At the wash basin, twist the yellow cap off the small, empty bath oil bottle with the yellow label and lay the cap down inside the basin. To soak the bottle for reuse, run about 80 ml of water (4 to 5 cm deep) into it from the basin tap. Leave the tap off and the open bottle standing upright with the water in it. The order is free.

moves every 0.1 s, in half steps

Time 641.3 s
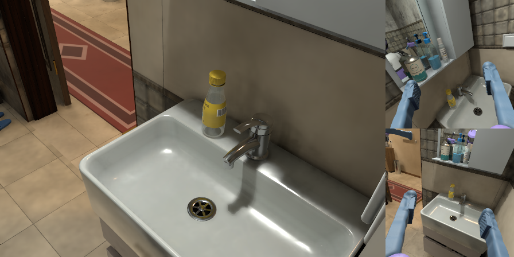C540 R449542285537514592591512461100e437613234 L438520391600509498498500400100e381584432

hold
R503506505e498506489 L506506501
R506514513500498500476e493516471 L512516504499498503476
R514528525503496501500e477532477 L526532507498496508500
R521544539504492502500 L540550510499494513500
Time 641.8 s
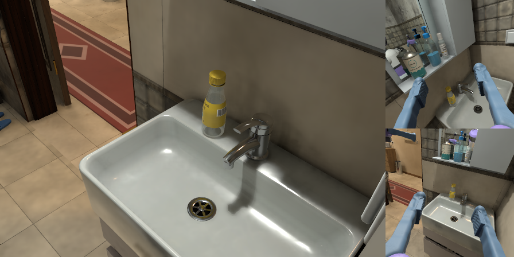C540 R450545288536514592592513462076e435617231 L441524391599512499500499400076e381587431

R525558553505490504500 L551566512498490516500
R529566560505490504500 L559576514497490517500
R529570560505488504500 L562580514496490519500
R531570561507488503500 L560580515496488519500
R531570561507488503500e460530486 L560580515496488519500
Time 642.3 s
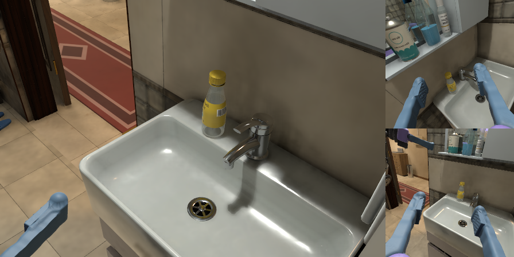C540 R459565306524510597595518474076e420631233 L459546396595530509510497401076e379594429

R532572560505488504500e470522484 L559582514496488519500
R534574559505490504500 L559582514498490518500
R531570561507490503500 L559582517498490518500
R531570561506488501500e496502491 L558582515496488519500
R534572559505488504500e506496491 L558580512496488519500
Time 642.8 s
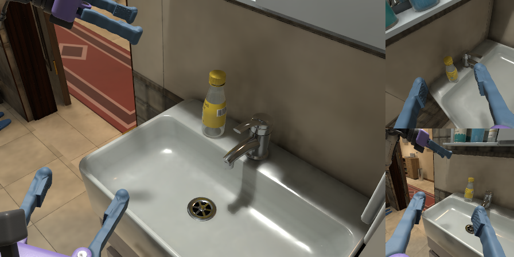C540 R467583322514506599597521485076e414635231 L474567399587546517521496402076e377592430

R534572556505488504500e507496507 L558580512496490519500
R532570560507488503500e515490509 L558582515496488519500
R532566556505490504500e519486511 L557580518496488519500
R529560548504490502500e522484512 L559580514496490519500
R524546540504492502500e527482504 L554578510496490519500
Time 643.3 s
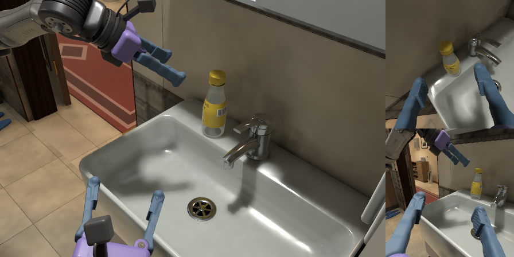C540 R476603338502501600597525498076e418632234 L491592403573564524532498405076e387590429

R518532527e524482496 L549570509498490518500
R509516513500498500500e516488495 L538554506499492513500
R502506503e508496497 L525534505498494508500
L512518504
hold
